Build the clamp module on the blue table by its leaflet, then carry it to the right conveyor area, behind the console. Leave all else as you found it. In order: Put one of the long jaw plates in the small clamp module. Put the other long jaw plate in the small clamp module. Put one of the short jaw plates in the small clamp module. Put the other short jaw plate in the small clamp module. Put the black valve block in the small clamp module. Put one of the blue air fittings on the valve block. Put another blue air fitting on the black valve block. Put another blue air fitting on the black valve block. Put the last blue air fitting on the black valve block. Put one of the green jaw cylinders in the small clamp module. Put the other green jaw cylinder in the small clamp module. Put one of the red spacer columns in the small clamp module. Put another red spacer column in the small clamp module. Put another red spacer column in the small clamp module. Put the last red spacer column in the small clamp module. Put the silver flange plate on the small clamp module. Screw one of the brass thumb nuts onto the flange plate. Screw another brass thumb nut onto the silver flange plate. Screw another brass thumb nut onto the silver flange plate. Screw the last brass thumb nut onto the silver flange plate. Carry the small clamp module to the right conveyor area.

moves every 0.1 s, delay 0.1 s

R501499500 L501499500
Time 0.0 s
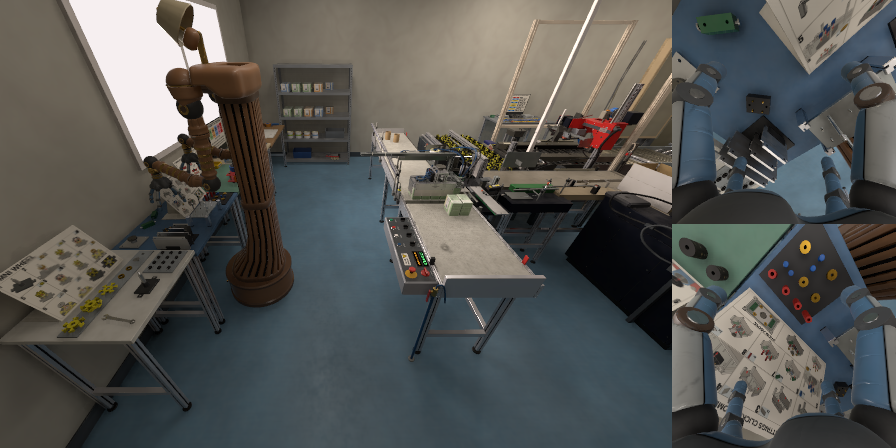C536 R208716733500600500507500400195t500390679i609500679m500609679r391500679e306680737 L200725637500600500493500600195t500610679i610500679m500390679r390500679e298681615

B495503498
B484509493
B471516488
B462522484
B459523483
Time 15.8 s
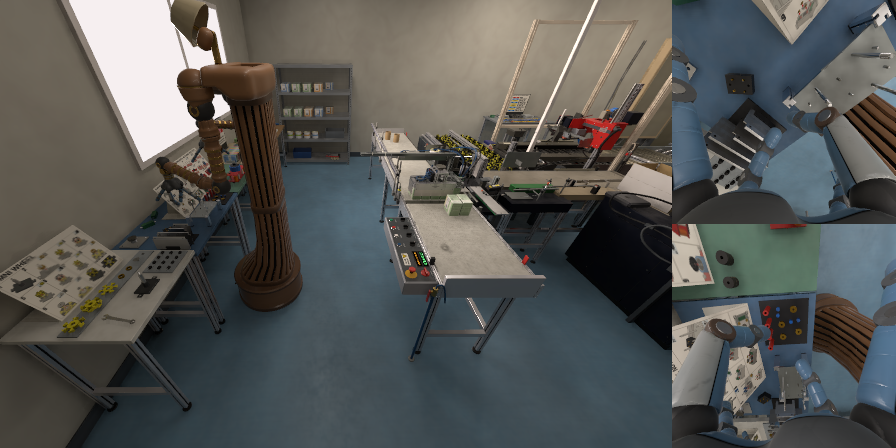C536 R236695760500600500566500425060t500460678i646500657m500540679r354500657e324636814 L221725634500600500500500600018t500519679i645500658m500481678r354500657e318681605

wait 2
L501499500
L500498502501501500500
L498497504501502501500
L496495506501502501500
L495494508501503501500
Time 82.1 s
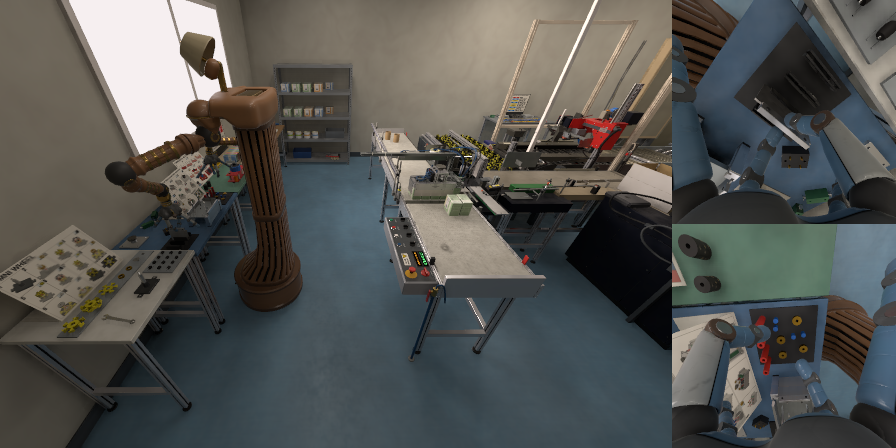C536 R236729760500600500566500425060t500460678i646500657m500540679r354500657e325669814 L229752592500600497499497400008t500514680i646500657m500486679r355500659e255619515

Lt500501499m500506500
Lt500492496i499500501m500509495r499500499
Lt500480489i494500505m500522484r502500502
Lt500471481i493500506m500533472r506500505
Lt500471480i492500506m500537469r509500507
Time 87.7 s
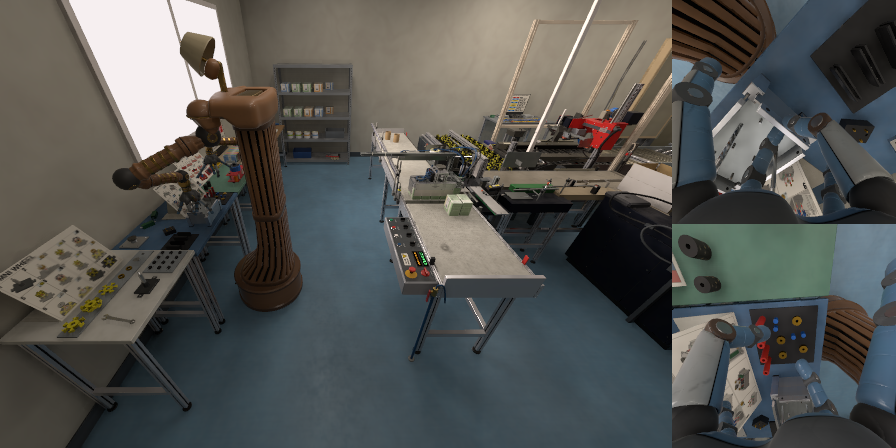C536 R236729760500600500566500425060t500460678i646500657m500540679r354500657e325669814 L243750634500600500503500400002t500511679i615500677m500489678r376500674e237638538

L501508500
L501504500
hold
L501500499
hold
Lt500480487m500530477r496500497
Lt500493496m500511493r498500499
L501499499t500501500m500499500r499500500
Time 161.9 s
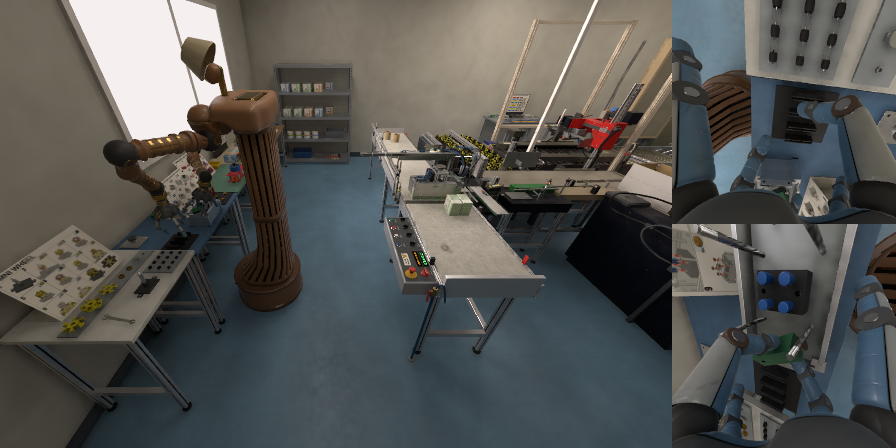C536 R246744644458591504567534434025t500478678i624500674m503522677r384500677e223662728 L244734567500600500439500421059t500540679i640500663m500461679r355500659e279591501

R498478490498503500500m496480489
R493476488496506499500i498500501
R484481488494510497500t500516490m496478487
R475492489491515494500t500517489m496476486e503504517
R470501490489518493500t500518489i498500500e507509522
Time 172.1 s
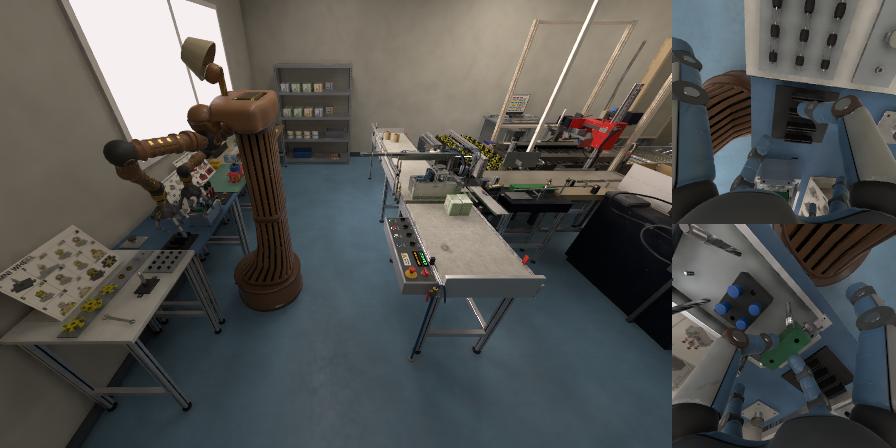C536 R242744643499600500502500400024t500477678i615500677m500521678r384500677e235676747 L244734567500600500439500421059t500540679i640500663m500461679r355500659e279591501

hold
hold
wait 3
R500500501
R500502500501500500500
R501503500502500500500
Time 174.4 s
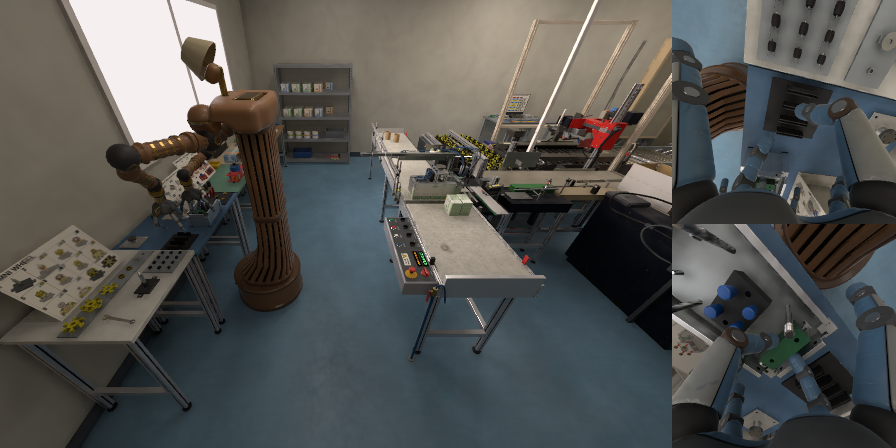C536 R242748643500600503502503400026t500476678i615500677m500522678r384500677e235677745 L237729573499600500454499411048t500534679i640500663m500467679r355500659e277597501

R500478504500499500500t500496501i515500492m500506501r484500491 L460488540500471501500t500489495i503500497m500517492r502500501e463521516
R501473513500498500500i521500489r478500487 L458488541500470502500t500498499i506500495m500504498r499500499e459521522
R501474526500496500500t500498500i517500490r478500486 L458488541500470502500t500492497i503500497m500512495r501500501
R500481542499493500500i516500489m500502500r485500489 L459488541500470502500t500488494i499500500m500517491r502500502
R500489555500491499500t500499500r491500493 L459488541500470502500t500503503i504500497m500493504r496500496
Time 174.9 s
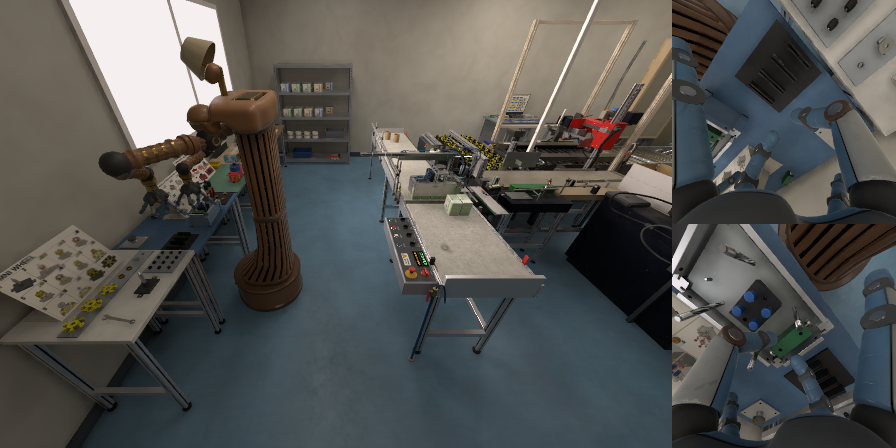C536 R241736651499600502507502400035t500472679i635500667m500527679r361500664e234671756 L214722595498600499510499400025t500524676i642500661m500480674r358500661e255609513

R499494561500490499500i509500493r495500496e512479559 L459488541500470503500m500486507e463515531
R499497561500490499500e516475560 L459488541500470503500t500510505e463511533
R499497561500490499500r499500499e521473559 L459488541501470503500e465511535
R499497561501490499500e525471558 L458488540501470503500e466510537
R500497561501491499500i501500499e528468556 L459488540501470503500e467509539
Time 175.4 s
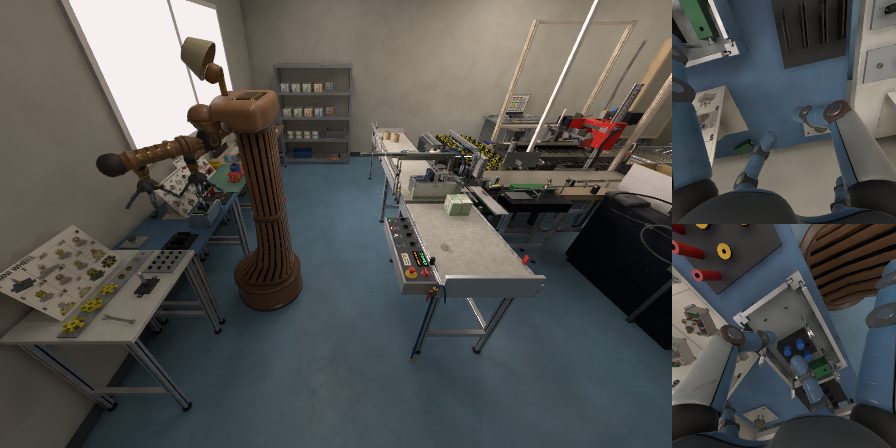C536 R240733684499600501526501404037t500472679i645500659m500529679r355500659e245657790 L190716617496600498564501423040t500530679i646500658m500471679r354500657e235615532

R500496560500491500500 L459487540501470503500e470508541
R499496560500490500500r498500498 L458487540502470503500e472507543
R499496560500490499500i502500498 L458488540502470503500e474506545
R499497560500491499500 L459488539501470503500e476505547
R499497560500491500500 L459488539501470504500e478504549
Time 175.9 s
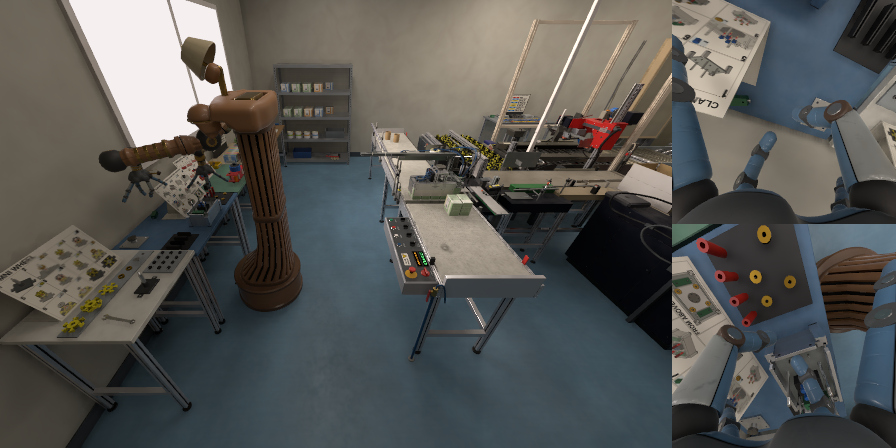C536 R239732718500600500544500410037t500472679i644500659m500529679r356500659e267636818 L166709640494600497596504473040t500530679i646500658m500470679r354500657e220618556

R500496559500490500500r497500497 L458488539502470504500e480501551
R500496558500490500500 L459491538502471504500e482501554
R499496556500491500500 L460502536502472504500e486507555
R499496551500492500500 L464517532502474504500
R499497542500494500500 L476536521502483504500
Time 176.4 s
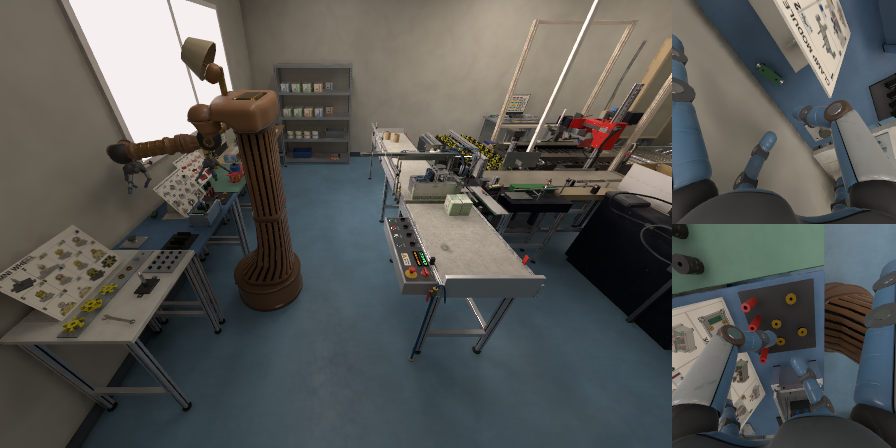C536 R239730751500600499560500420037t500472679i644500660m500529679r356500660e291615832 L143707662493600495595508530040t500530679i646500658m500470679r354500657e211621586

R500497531501495500500 L488552509501492503500e502529527
R501497515501497500500 L496559500e504531521
R501498503 L500559497e507533516
L501559496e508534517
L502557498e509533520
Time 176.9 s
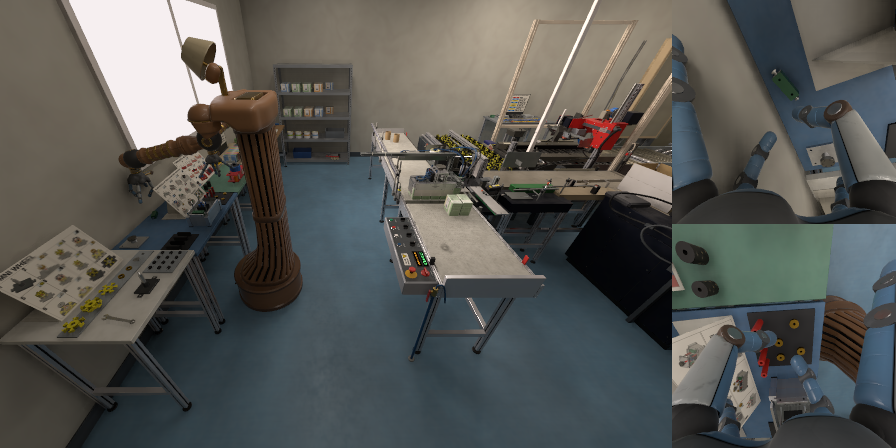C536 R238729762500600499565500424037t500472679i644500660m500529679r356500660e297610834 L137737667492600495590509542040t500530679i646500658m500470679r354500657e213638598

R501500500 L502551498500501502500e509529521
L502543498e508524520
L501532497e507519518
L501522497e506514515
L501511498
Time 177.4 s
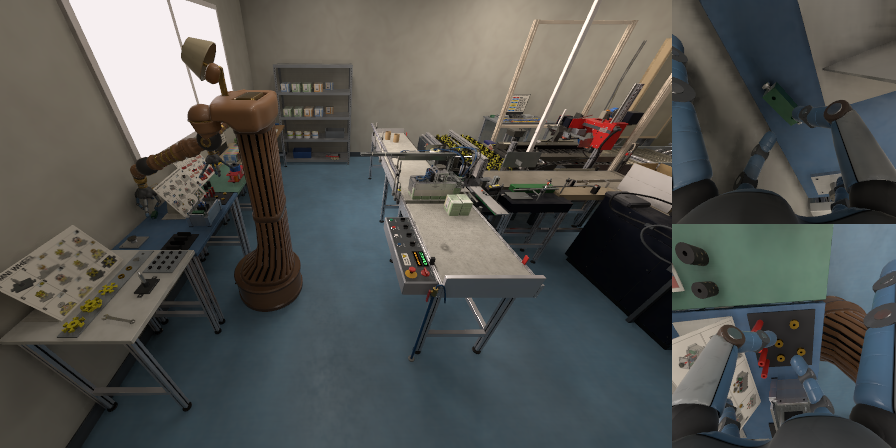C536 R238729763500600500565500424037t500472679i644500660m500529679r356500660e297610834 L137761667491600495591510541040t500530679i646500658m500470679r354500657e217650607

hold
hold
hold
hold
hold
R501499497 L501499498
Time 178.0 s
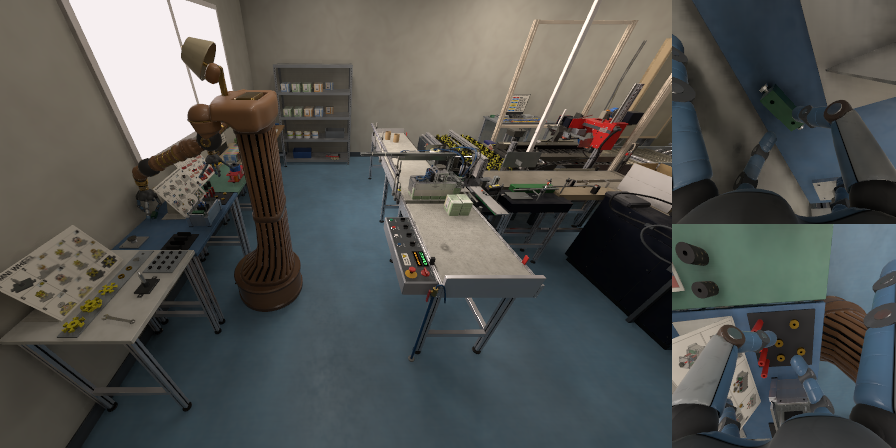C536 R238729762500600500565500424037t500472679i644500660m500529679r356500660e297610834 L137763667490599495591511541040t500530679i646500658m500470679r354500657e218650607

hold
hold
R501499498
hold
hold
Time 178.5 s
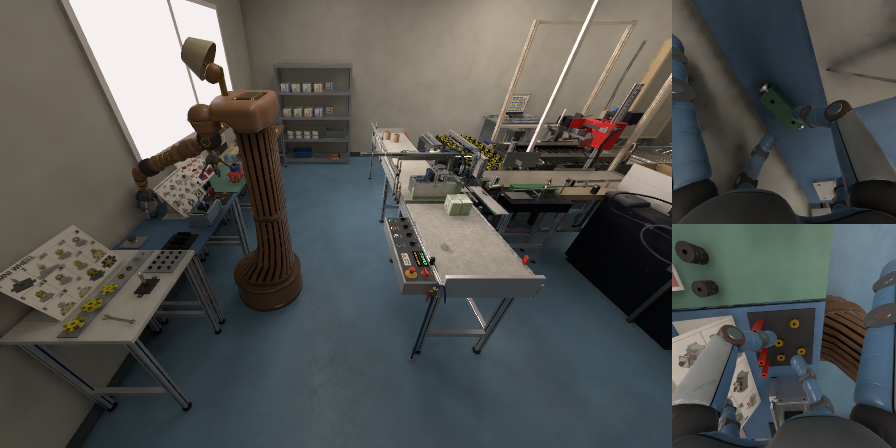C536 R238729762500600500565500424037t500472679i644500660m500529679r356500660e296610833 L137763666490599495591511541040t500530679i646500658m500470679r354500657e218650607

hold
L502506500
L503514501
L504516501
L502513500
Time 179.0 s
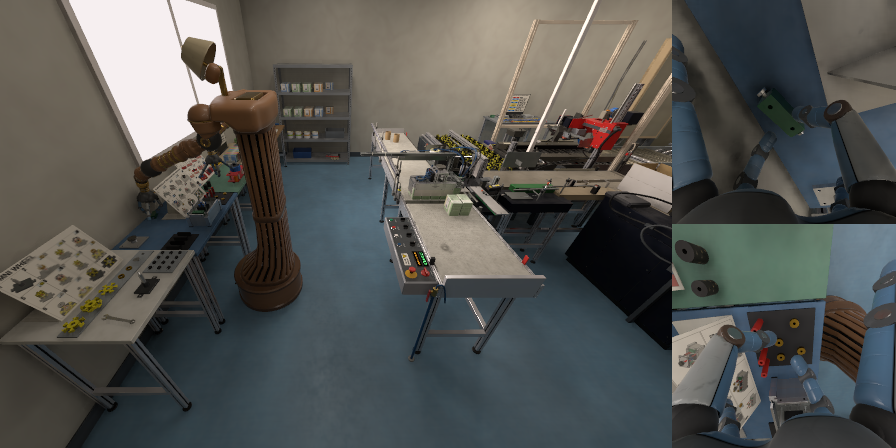C536 R238729762500600500565500424037t500472679i644500660m500529679r356500660e296610833 L138768667491599495591510541040t500530679i646500658m500470679r354500657e219654611

L502507498
hold
hold
hold
Lt500498500m500503500
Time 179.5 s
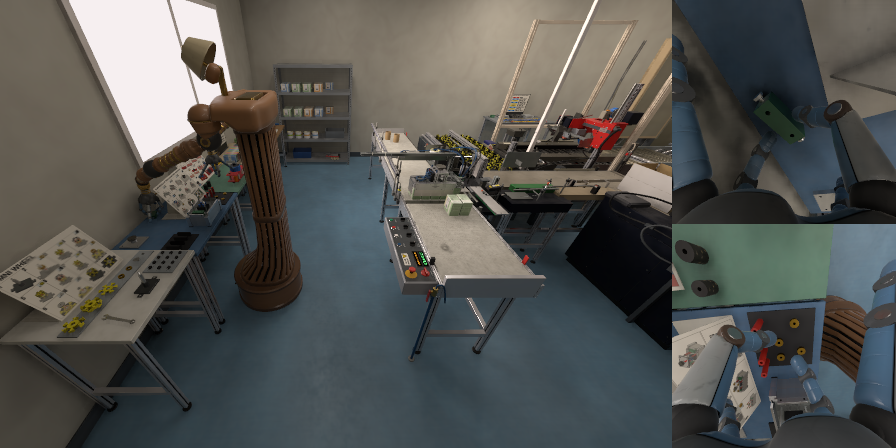C536 R238729762500600500565500424037t500472679i644500660m500529679r356500660e296610833 L138770667491599495591511541040t500530679i646500658m500470679r354500657e220655612

Lt500495500m500505500
Lm500505500
Lt500495500m500505500
L502499499t500495500m500505500
Lt500500501m500505500
Lt500498499m500504498
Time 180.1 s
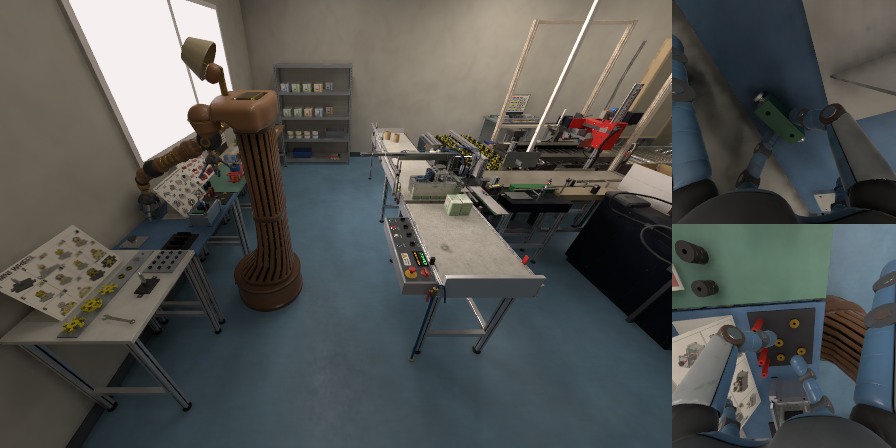C536 R238729762500600500565500424037t500472679i644500660m500529679r356500660e296610833 L138770667490599495591511541028t500523679i646500658m500476680r354500657e220655612

Lt500492495i495500504m500512493r505500504
Lt500486492i492500506m500519488r508500506
Lt500485492i492500506m500521488r508500506
Li492500506r508500506
Li492500506r508500506
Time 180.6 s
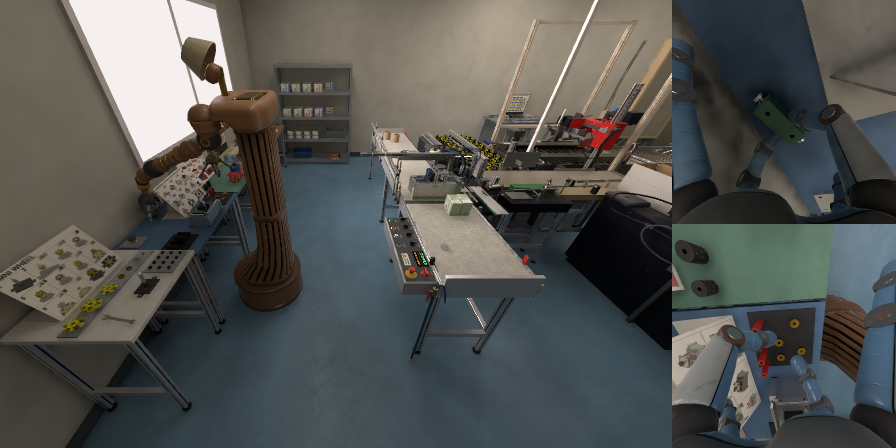C536 R238729762500600500565500424037t500472679i644500660m500529679r356500660e296610833 L138770667491599495591511541024t500523678i637500664m500479678r363500664e220655612

Li492500505r508500505
Li492500505r508500505
Li492500505r508500505
L501496499i492500504r507500504
L502489499i492500504r507500504
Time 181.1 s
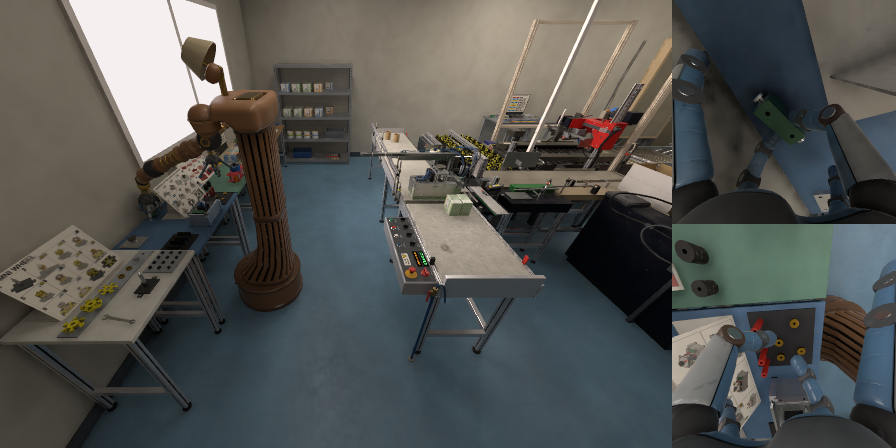C536 R238729762500600500565500424037t500472679i644500660m500529679r356500660e296610833 L138770667491599495591511541024t500523678i625500672m500479678r375500672e220655612

L502479499i493500504r507500504
L502467498e492483486
L502458499i495500503r506500503e490477485
L501448499e490473484
L501441499e491471483
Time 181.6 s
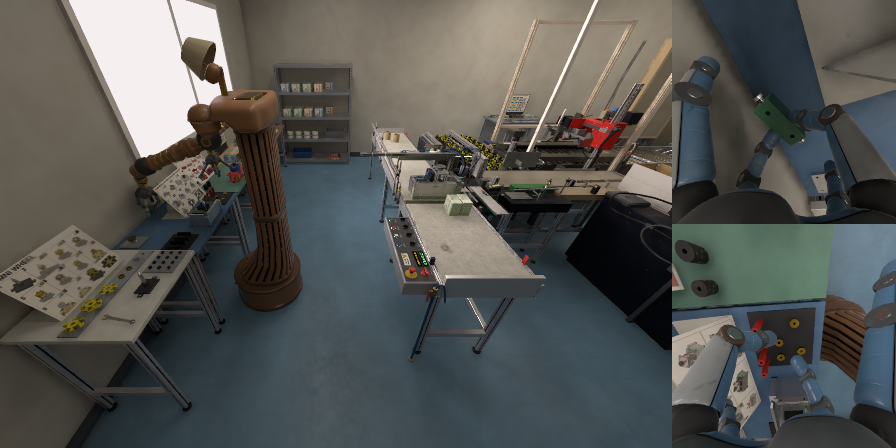C536 R238729762500600500565500424037t500472679i644500660m500529679r356500660e296610833 L138751667490599495591511541024t500522678i616500677m500479678r384500677e215644601

L501438499e492470485
L502437500e493468488
L503437500500501499500e494468490
L506438500500502499500e494469492
L514440502500507498500e496469490
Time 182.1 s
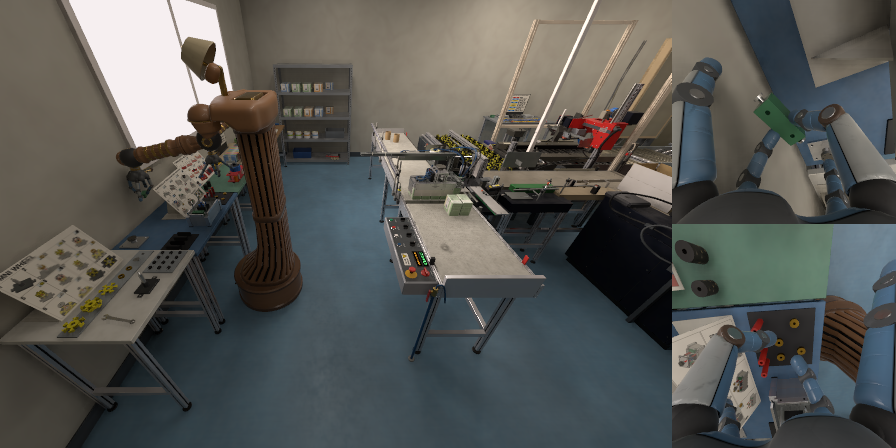C536 R238730762500600500565500424037t500472679i644500660m500529679r356500660e296610833 L139717667489599496591512539024t500522678i615500677m500479678r384500677e211626590

L524444503500512498500e498472486
L536452506500519498500e500478484
L547463507500525497500e501482484
L555476509500529497500e502488485
L559488510500531497500e503496486
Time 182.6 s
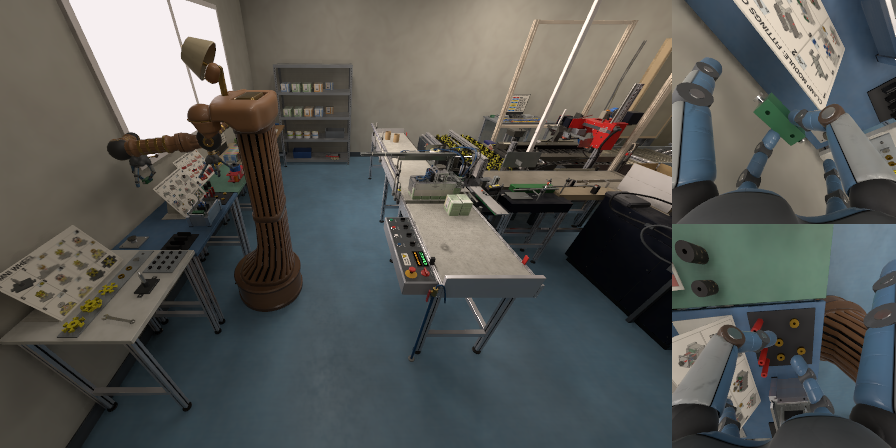C536 R238729762500600500565500424037t500472679i644500660m500529679r356500660e296610833 L160695671491600499600509501024t500522678i615500677m500479678r385500677e212613577

L560495511500532497500e503498488
L560500511500533498500e502500492
L561502511500533498500e502504494
L562501511501533498500e501504498
L562501511501533498500e500502500
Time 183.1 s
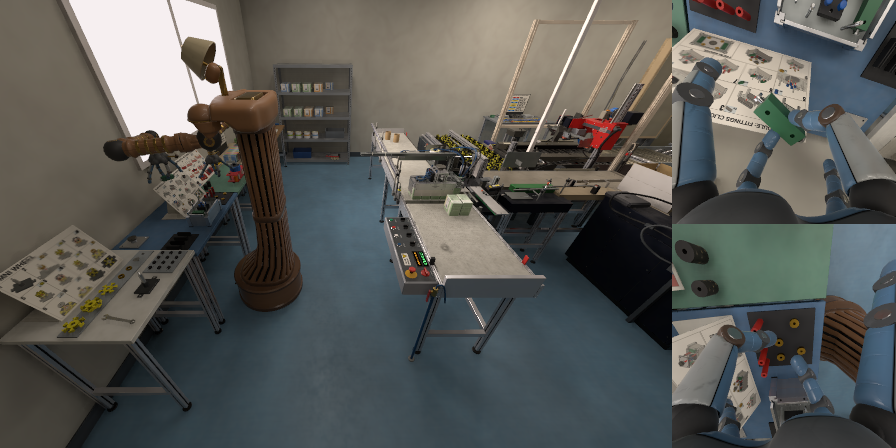C536 R238729762500600500565500424037t500472679i644500660m500529679r356500660e296610833 L193695677493600504581508442024t500522678i615500677m500479678r385500677e214613571

R502499499 L561503510501532499500e499503504
L561505511501532499500e498504507
L561510511501532499500e498510510
L557518510501531500500e498515513
L551529509502528500500e498518514
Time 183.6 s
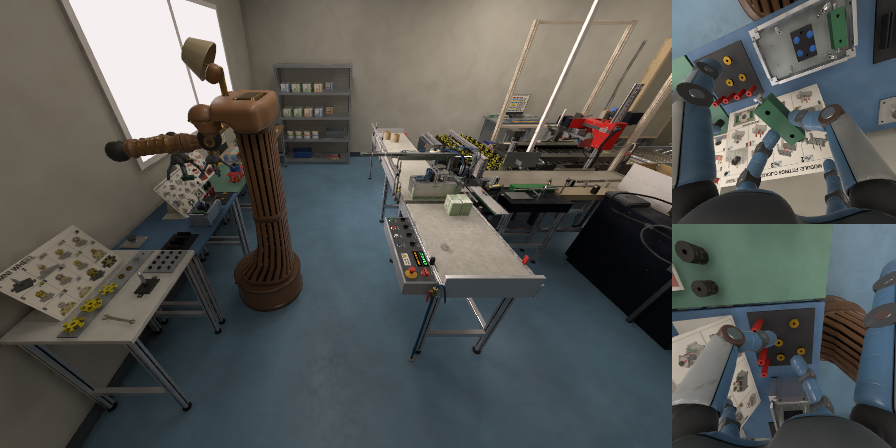C536 R238729762500600500565500424037t500472679i644500660m500529679r356500660e296610833 L226700683496600508533509406024t500522678i615500677m500479678r385500677e213616575

L540541506502521500500e500526513
L527550503501514500500e501529511
L514555501501507500500e504534509
L505556500e506536504
L502550499e506529504
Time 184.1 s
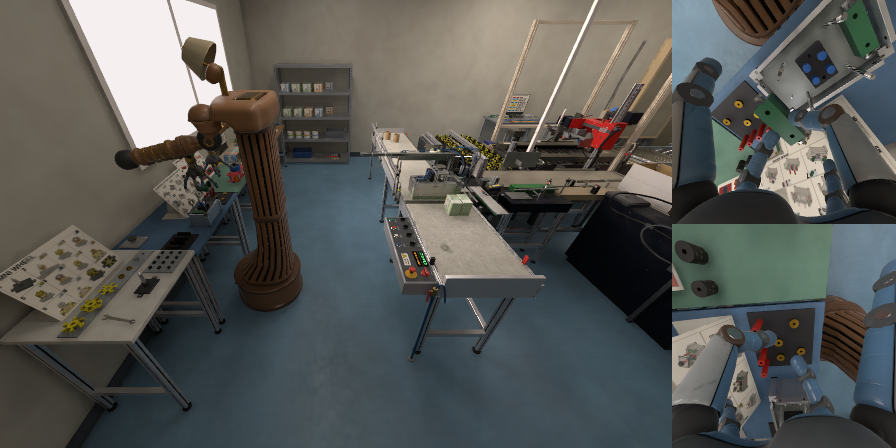C536 R238729762500600500565500424037t500472679i644500660m500529679r356500660e296610833 L238728686498599511509511401024t500522678i615500677m500479678r385500677e214632581

L501542498500500500500
L501532499
L501522499
R501499499 L501511499
L500502498
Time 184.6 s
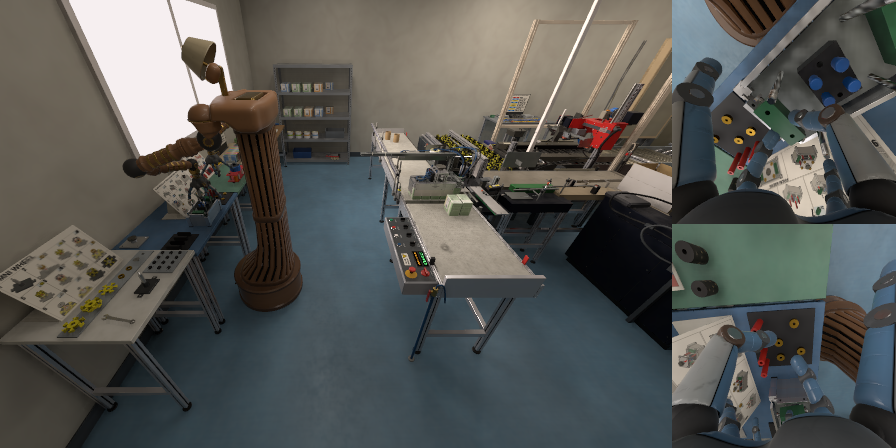C536 R238729762500600500565500424037t500472679i644500660m500529679r356500660e296610833 L238745686498599510509511401024t500522678i615500677m500479678r385500677e216642582

Lt500485492m499519490
hold
hold
hold
Lm501520489
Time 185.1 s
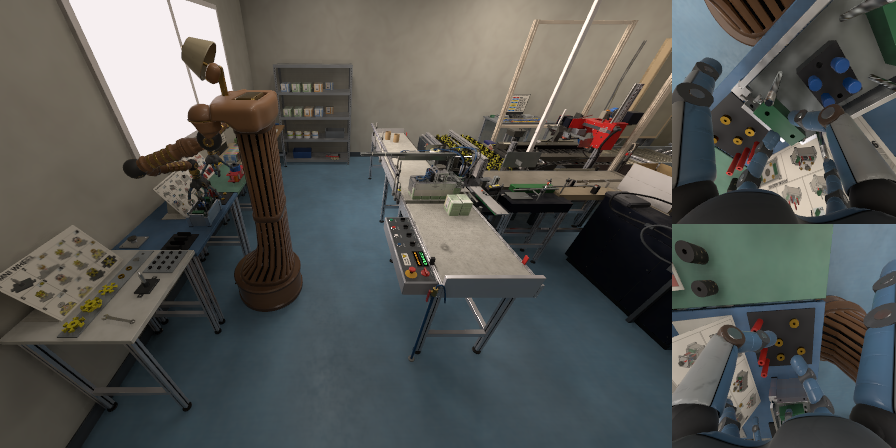C536 R238729762500600500565500424037t500472679i644500660m500529679r356500660e296610833 L238745686498599511509511401024t500522678i615500677m499478678r385500677e217642582

hold
hold
L502500499499501499500
L502502499498502497500
L502502500497503495500
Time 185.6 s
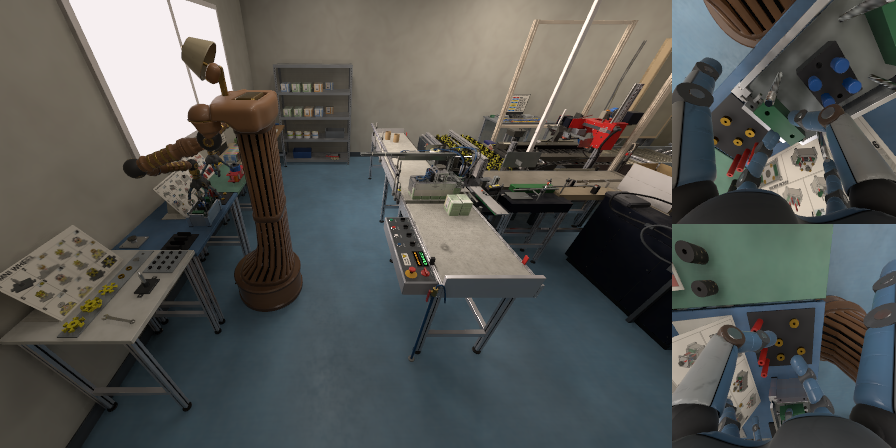C536 R238729762500600500565500424037t500472679i644500660m500529679r356500660e296610833 L239746686501600509508509401024t500522678i615500677m500478678r385500677e216642583

L502502500497503495500
L502503499498502497500e498497508
L502503499
L501503499500501500500
L501503499
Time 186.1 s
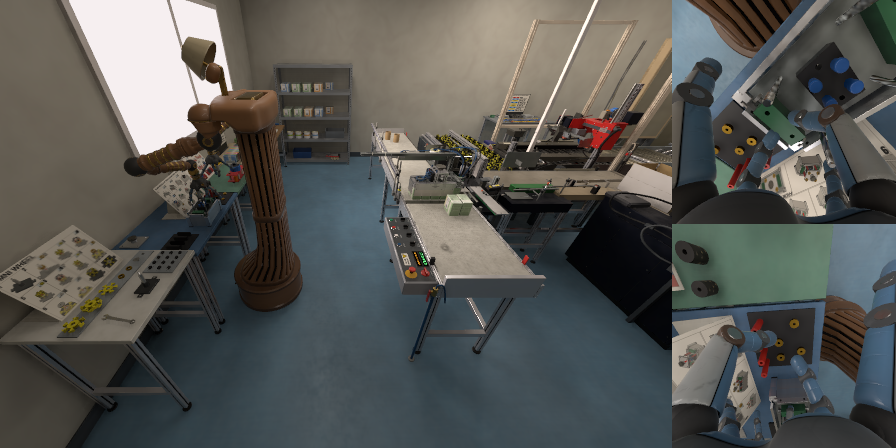C536 R238729762500600500565500424037t500472679i644500660m500529679r356500660e296610833 L239748686506600505505505400024t500522678i615500677m500478678r385500677e216641586

L501502499
hold
hold
L501499499
hold
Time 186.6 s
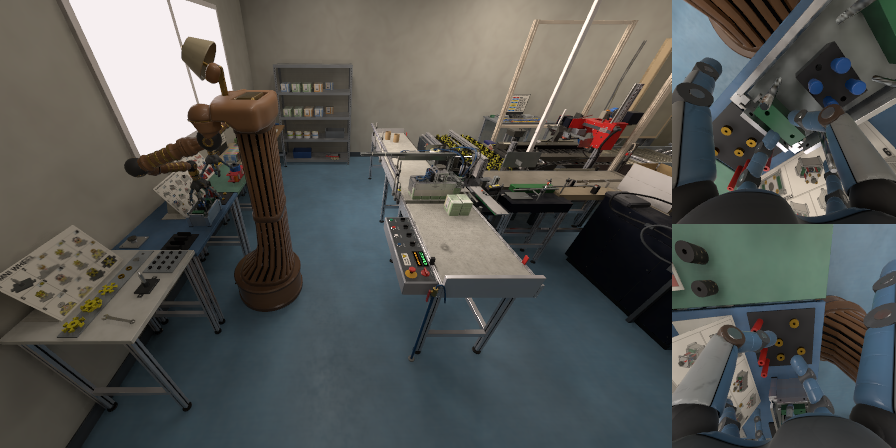C536 R238729762500600500565500424037t500472679i644500660m500529679r356500660e296610833 L239749686506600506504505400024t500522678i615500677m500478678r385500677e216642586

hold
R496505491t500502500i502500498m500498500r498500498 Lt500489494m501515492
R491511482500499500500t500502499m500497499 L501498499t500496498m500505497
R486517474500498500500t500507497i499500501m500490496r501500500 Lt500501500m500499500
R482521468500498500500t500501500i503500498m500499500r497500497 L500496499t500501500m500499500
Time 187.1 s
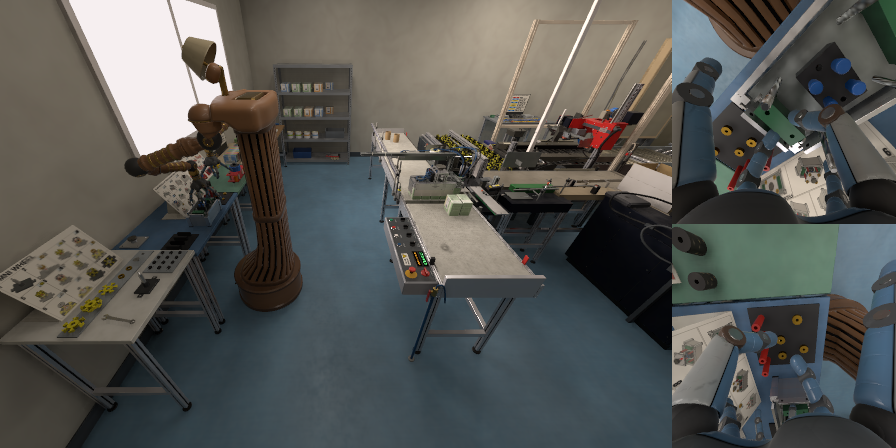C536 R234734755500600499566499425030t500475677i643500660m500525677r358500661e288617831 L239748686506600506504505400027t500523678i615500677m500477679r385500677e216642586

R478525463500498500500t500504498i501500499m500494497r498500498 L501487499t500502500m500499500
R477526460t500498502i503500497m500503502r494500495 L502477497t500502500m500498500
R479524463501498501500t500501499i501500499m500497499r496500496 L502473487500502500500t500504500i514500493m500496500r486500493
R483521468t500506497i499500501m500491496r499500499 L503473474500504500500i519500489r479500489e498476477
R489516476500499501500t500498501i504500496m500503502r497500497 L503481458500507501500i523500486m500497500r480500488
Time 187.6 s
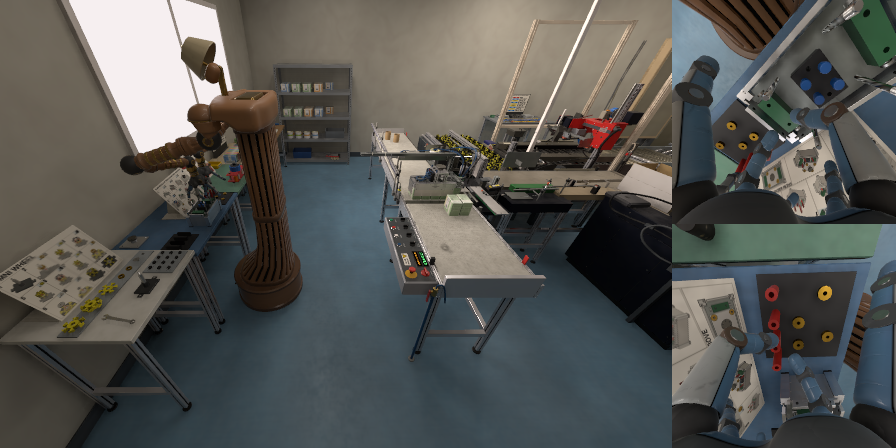C536 R222749736501600500569499427022t500478676i642500661m500520676r357500660e266634818 L239737680505600506502506400034t500527678i626500672m500473679r372500671e215634579

R493511485500499501500 L505490445499509501500i516500489r486500490
R497505492t500495503 L505495440499510501500i511500491r491500492e513480450
R500501498i505500496 L504496439499510501500i505500495r489500491e516476450
Ri503500497 L504497439499510501500t500501500i505500496e519474451
Ri503500497 L504497440499510501500i503500497r493500493e522472451
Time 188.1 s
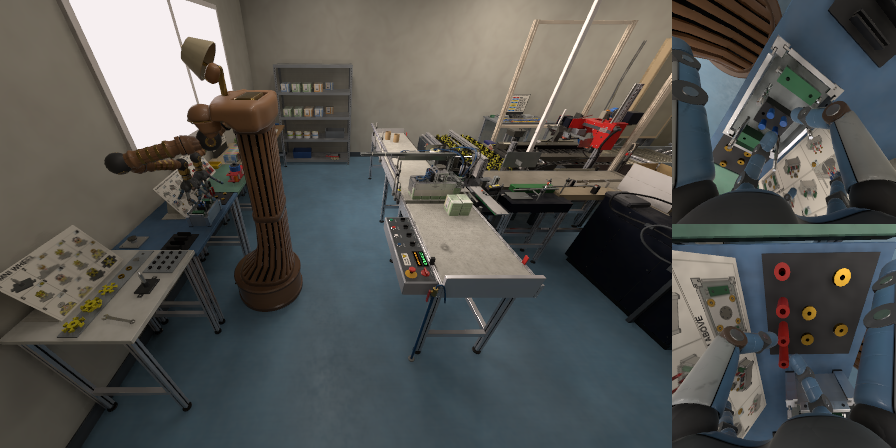C536 R220752732500600500569500428032t500474679i645500658m500525679r354500657e263637815 L241733648503600504482505402036t500528678i641500662m500472679r357500660e223621551

L504497440499510501500r497500497e526472452
L504496439499510500500i505500496r497500497e529470457
Re498501498 L504497439499510500500i505500496r495500496e531466459
L504497439499510501500e532464464
L505496440499510501500i503500497r498500498
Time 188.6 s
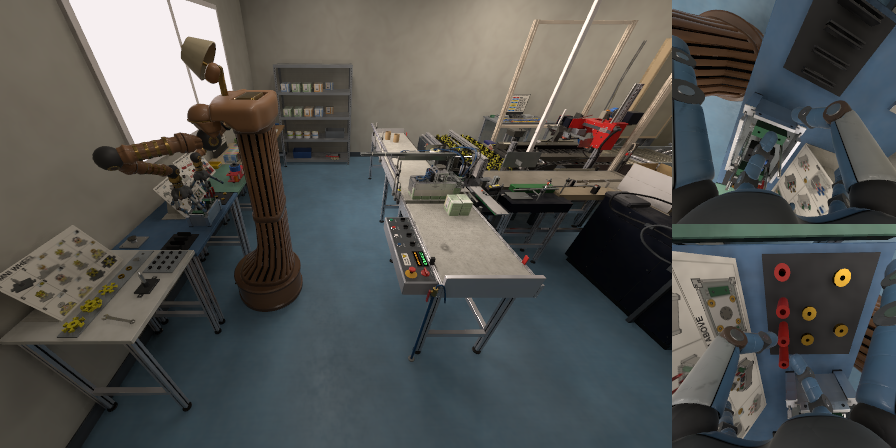C536 R220752732500600500569500428032t500474679i646500657m500525679r354500657e263637816 L242732614502600503463504407037t500528678i644500659m500472679r354500658e240603526

L504496440499510501500
L505497440498510501500
L504496441498509501500
L503496444499509501500e545478474
L503497448499509500500e555497468
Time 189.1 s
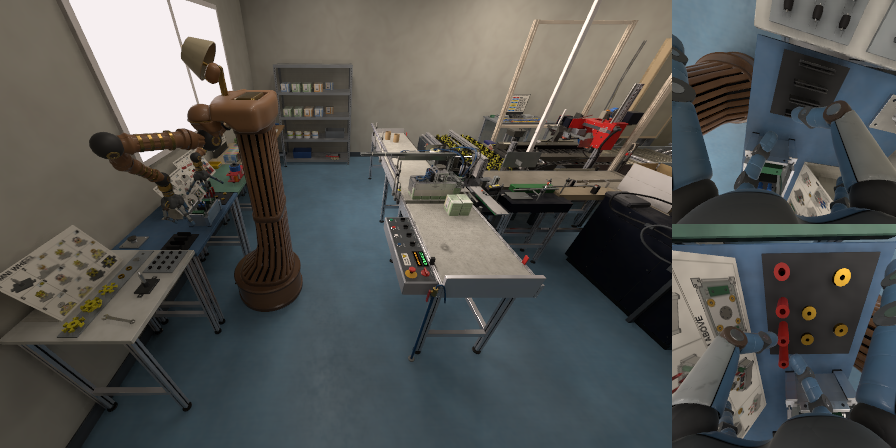C536 R220752732500600500569500428032t500474679i646500657m500525679r354500657e263637815 L244730582500600501446501416037t500528678i646500658m500472679r354500657e264586510

L504498457499507500500e551506472
L503498467499505501500e542508479
L502499482e523506489
Le505503497
hold
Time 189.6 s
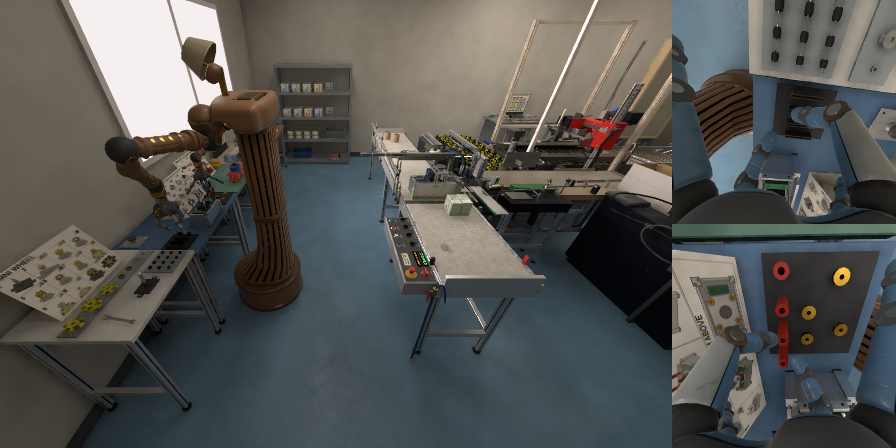C536 R220752731500600500569500428032t500474679i646500657m500525679r354500657e263637815 L245729567500600501439500421037t500528678i646500658m500472679r354500657e283588500

hold
hold
hold
hold
R501499501 L502500501
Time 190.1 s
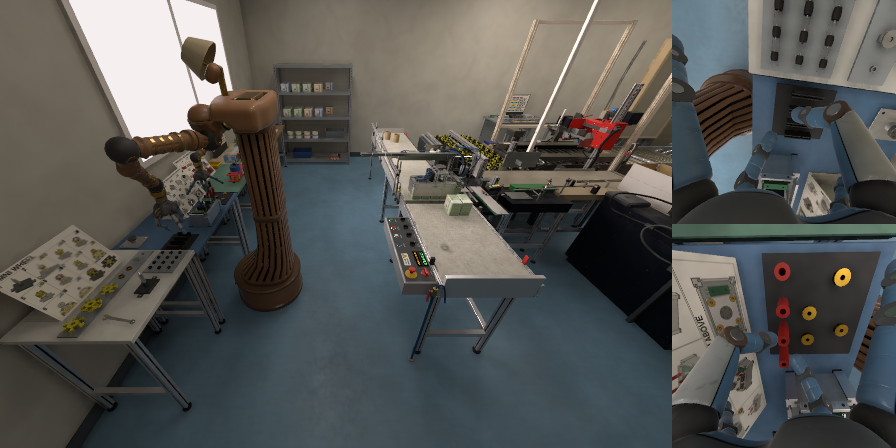C536 R220752732500600500569500428032t500474679i646500657m500525679r354500657e263637815 L245729567500600500439500421037t500528678i646500658m500472679r354500657e282588500

hold
hold
hold
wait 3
R501508501
R501515502
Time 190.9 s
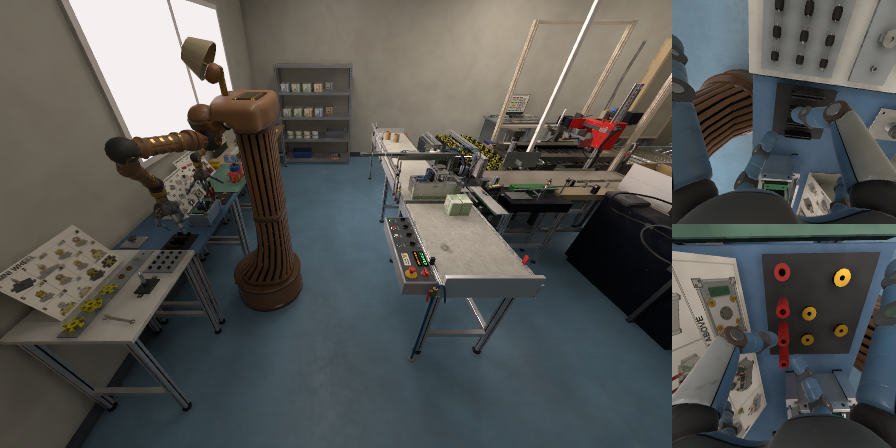C536 R220752732500600500569500428032t500474679i646500657m500525679r354500657e263638815 L245730567500600500439500421037t500528678i646500658m500472679r354500657e282588500

R501516502
R501514501
R501508500
hold
hold
